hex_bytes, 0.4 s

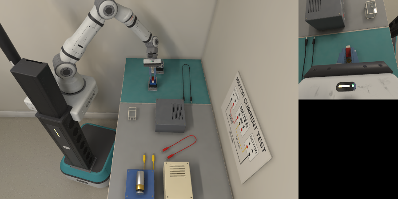R 36 935 962, 4 81 -59, -100 6 1, 15. Base. Camera 1045, 1 77 64, 100 -1 0

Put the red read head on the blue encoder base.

7D98098968BE7F2870FFF800800800
